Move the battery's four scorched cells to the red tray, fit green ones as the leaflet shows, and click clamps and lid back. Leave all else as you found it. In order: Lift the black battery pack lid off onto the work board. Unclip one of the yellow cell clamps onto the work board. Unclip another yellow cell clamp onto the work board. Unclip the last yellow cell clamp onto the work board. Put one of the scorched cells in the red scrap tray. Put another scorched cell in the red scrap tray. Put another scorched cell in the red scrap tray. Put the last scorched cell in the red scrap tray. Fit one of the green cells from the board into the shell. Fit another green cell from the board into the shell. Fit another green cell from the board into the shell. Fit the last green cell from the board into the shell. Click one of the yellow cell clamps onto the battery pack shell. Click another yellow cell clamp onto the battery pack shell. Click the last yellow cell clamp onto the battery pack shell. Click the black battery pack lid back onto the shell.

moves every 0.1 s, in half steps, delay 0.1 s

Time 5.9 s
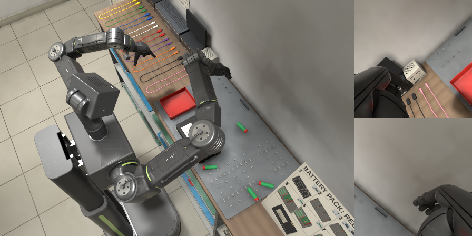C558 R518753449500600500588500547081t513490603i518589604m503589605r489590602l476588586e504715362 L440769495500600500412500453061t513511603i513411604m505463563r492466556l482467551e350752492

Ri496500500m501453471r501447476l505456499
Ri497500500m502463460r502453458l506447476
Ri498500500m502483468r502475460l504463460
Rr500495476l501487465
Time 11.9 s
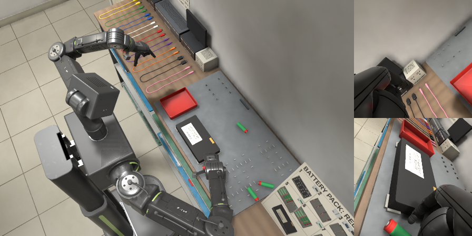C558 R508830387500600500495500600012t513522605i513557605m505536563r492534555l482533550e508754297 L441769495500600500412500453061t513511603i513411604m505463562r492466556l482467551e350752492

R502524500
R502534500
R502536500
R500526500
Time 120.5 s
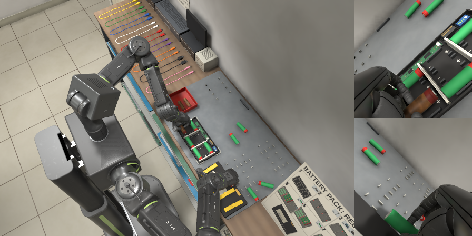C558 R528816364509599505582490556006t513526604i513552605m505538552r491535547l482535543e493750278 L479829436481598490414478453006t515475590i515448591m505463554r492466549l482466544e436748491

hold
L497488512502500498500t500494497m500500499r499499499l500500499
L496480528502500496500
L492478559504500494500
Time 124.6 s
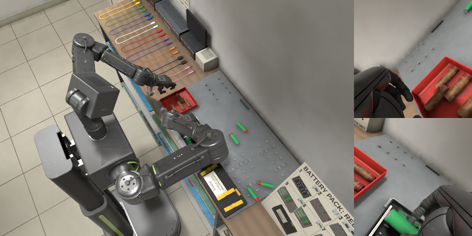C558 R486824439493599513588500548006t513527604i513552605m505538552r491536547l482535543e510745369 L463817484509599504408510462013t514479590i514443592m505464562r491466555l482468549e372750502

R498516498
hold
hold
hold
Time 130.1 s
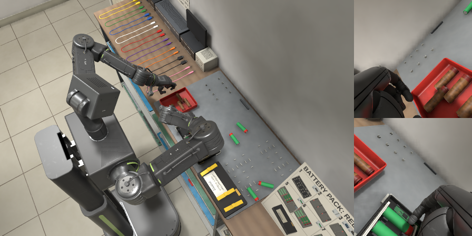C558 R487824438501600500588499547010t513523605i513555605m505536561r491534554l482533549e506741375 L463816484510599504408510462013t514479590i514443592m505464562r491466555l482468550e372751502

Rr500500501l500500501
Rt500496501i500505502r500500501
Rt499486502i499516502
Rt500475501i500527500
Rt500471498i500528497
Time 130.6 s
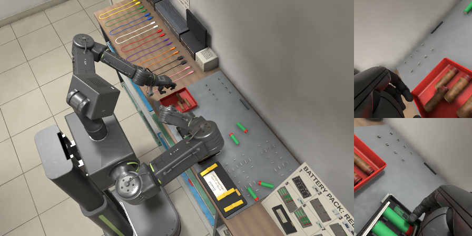C558 R487824438501600500588499547022t512516606i512565607m505536562r491534555l482533550e506741375 L463816484510599504408510462013t514479590i514443592m505464562r491466555l482468550e372751502

Rt501478497
hold
hold
hold
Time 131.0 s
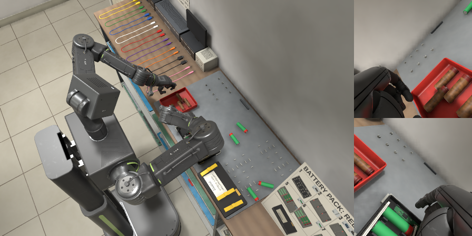C558 R487824438501600500588499547059t513491604i512588604m505536562r491534555l482533550e506741375 L463816484510599504408510462013t514479590i514443592m505464562r491466555l482468550e372751502

R518494499t500503501i501498501
R538490497500498500500t500508501i501492501
R574490498500496500500t500511497i500489496
R602492498500492502500t500513491i500489493
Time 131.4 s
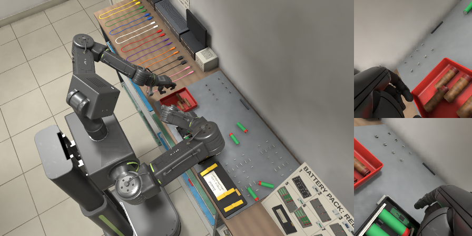C558 R490823439501600500588500548052t513495605i513583605m505536562r491534555l482533550e507741374 L463816484510599504408510462013t514479590i514443592m505464562r491466555l482468550e372751502

R632494500502490502500t500511487i500489486e540520423
R652496498502490500500t500510489i500490490e542538415
R664498498502490500500t500511493i500490493
R668500497500490498500t501510497i501490498
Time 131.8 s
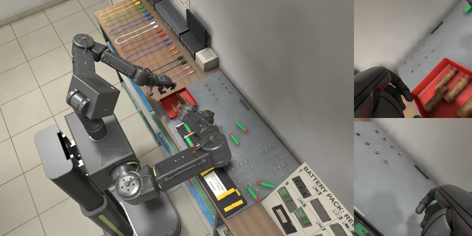C558 R510822439500600500585500552030t513510592i513568592m505536562r491534555l482533550e512742364 L463816484510599504408510462013t514479590i514443592m505464562r491466555l482468550e372751502

R670502497500488500500i501495500
R668500497502488498500i501495501e508520477
R660504496502490500500t500501500i500498500e503524492
R644510495504492498500i500498500e498526506
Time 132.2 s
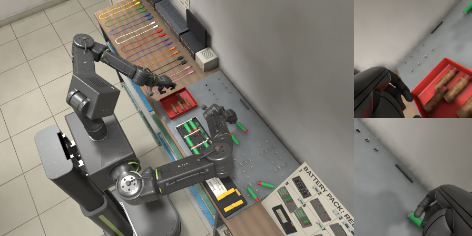C558 R536823439499600499582501557018t514518590i514561592m505536562r491534555l482533550e515747356 L463816484510599504408511462013t514479590i514443592m505464562r491466555l482468550e372751502

R606526496502494498500t500501500
R566538497t499500500i500498500
R532542498502498498500t500503499i501495499m500500498r500500499l501500499
R512536499t500501500i500500499m499500500r500500501l501500500
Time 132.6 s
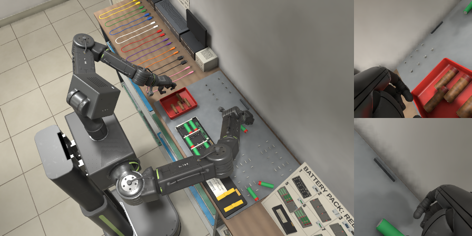C558 R553827438499600499580501560016t514519591i514558592m505536562r491534555l482533550e514751358 L464816484510599504408510462013t514479590i514443592m505464562r491466555l482468550e372751502

R504528498i500501500
R500520498m500500501r500500501
hold
hold
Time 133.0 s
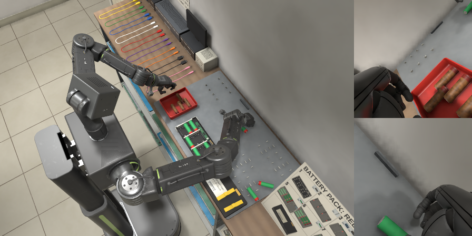C558 R554832438500600500580500560015t514520591i514558591m505536562r492534556l482533550e514755359 L463816484510599504408510462013t514479590i514443592m505464562r491466555l482468550e372751502

hold
hold
R496512496
R494524496
R494534494
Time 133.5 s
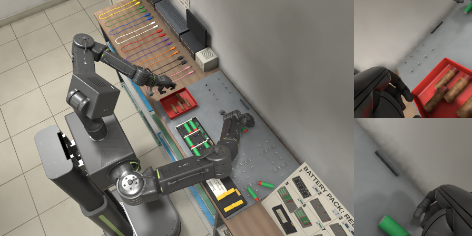C558 R554832438500600500580500560015t514520591i514559591m505536562r492534556l482533550e514756359 L463816484510599504408510462013t514479590i514443592m505464562r491466555l482468550e372751502

R494534494500498500500
R496526494
hold
hold
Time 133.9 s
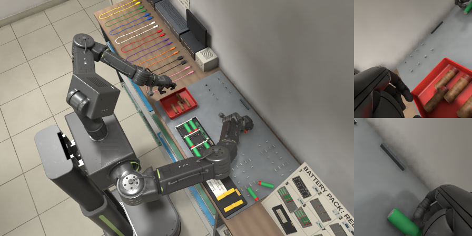C558 R553838438500600500580500560015t514520591i514559591m505536562r492534556l482533550e513759360 L463816484510599504408510462013t514479590i514443592m505464562r491466555l482468550e372751502

hold
hold
Rt500503500i500497500
Rt501505500i501495500
hold
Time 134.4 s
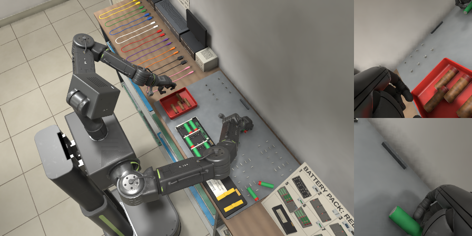C558 R553838438500600500580500561013t514521591i514557591m505536562r492534556l482533550e513760360 L463816484510599504408510462013t514479590i514443592m505464562r491466555l482468550e372751502

Ri501495500
R498498498t500502500i500495500
Ri500495500
Rt500499499i500499499
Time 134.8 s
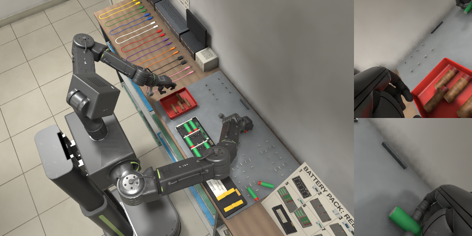C558 R553838438500600500580500561007t515524591i515552592m505536562r492534556l482533550e513760360 L463816484510599504408510462013t514479590i514443592m505464562r491466555l482468550e372751502

Rt500502498i501498498m500500499r500500499l500500499
Rt501505497i501496497m500500497r500500497l500500498
Ri501495498
Rt501506498i501493498m500500497l500500498
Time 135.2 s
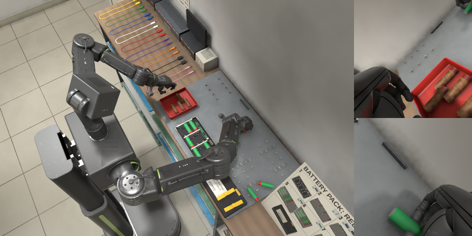C558 R553838438500600500580500561007t515525590i515552591m505536560r492534554l482533548e513760360 L463816484510599504408510462013t514479590i514443592m505464562r491466555l482468550e372751502

Rm500500497r500500498l501500498
Rt500506498r500500498
Ri501493497m500500497r500500498l500500498
Rr500500498l500500498
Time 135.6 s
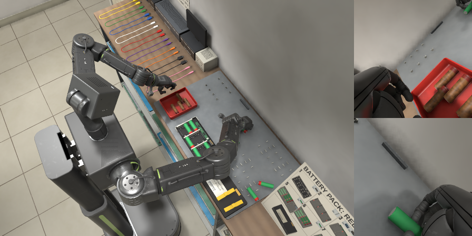C558 R553838438500600500580500561006t515525590i515551592m505537557r492533552l483533546e513760360 L463816484510599504408510462013t514479590i514443592m505464562r491466555l482468550e372751502

R500496496
R500490496t500507497m500500498r500500498l500501498
R500474496
R498458498e504470494
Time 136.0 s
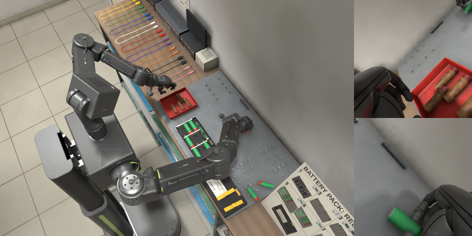C558 R553838438500600500580500561006t515525591i515551592m505537555r492533549l482534544e513759359 L463817484510599504408510462013t514479590i514443592m505464562r491466555l482468550e372751502

R498450498m500501498r500501499l500501499
R498452498
R500466498
hold
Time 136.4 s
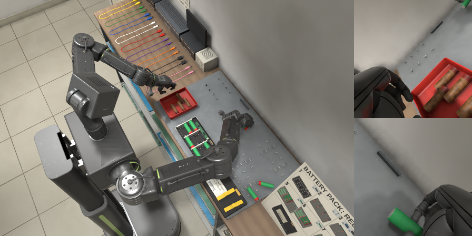C558 R553831438500600500580500561007t514525590i515551592m505537553r492534548l482535543e514755358 L463816484510599504408510462013t514479590i514443592m505464562r491466555l482468550e372750502

Rr500501499
R498496496
hold
hold
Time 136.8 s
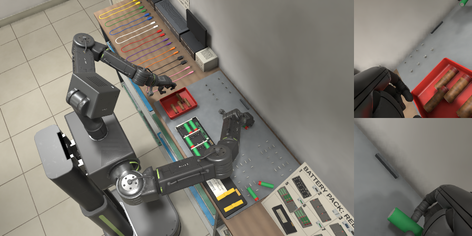C558 R553830438500600500580500561007t514525590i515551592m505538552r492535547l482535543e514754358 L463817484510599504408510462013t514479590i514443592m505464562r491466555l482468550e372750502

R494478496
R486458495502502500500t501507497i501493496r499501499
R455448489504506502500
R418454480504510504500e509458465
